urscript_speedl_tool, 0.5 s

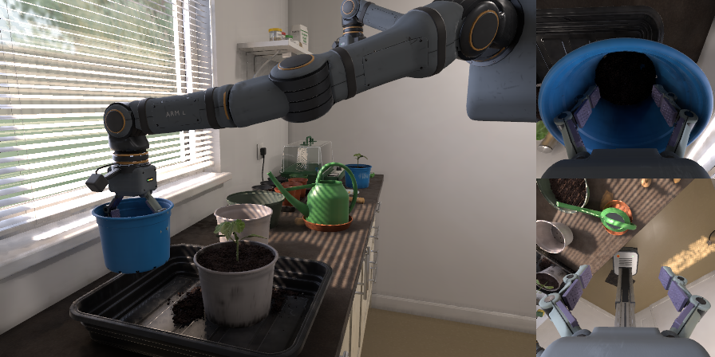R 277 -73 1263, 0 100 0, 90 0 43, 106. L -258 251 688, 0 100 0, -94 0 34, 91. Camera 425, 0 19 98, 100 1 0

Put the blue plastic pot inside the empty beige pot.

speedl(in_tool([0.001, 0.000, 0.000, 0.00, 0.00, 0.00]), a=5) # right
rq_move(0) # right
speedl(in_tool([-0.156, 0.023, -0.028, 0.00, 0.00, 0.00]), a=5) # left
rq_move(21) # left
